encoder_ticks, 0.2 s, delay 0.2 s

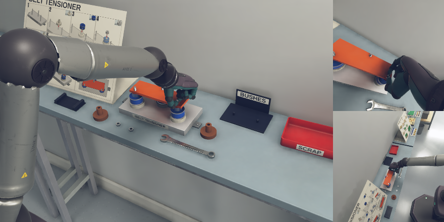R joints 19 26 12 94 -12 24 9, 622 -74 956, -1 1 -100, 99 -16 -1, 1, tips 14 35 106, 19 58 108, 7 44 65, -10 40 58, -21 39 53. Torso joints 607. Base. Camera -100 -523 1641, 63 43 -64, 52 -85 -6
2263,2342,2190,3121,1915,2324,2148,1,14,35,106,19,58,108,7,44,65,-10,40,58,-21,39,53,607,0,0,2048

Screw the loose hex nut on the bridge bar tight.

1891,2371,1831,3089,1740,2464,2757,0,22,56,93,23,36,93,7,45,63,-10,41,57,-21,40,52,606,0,0,2048
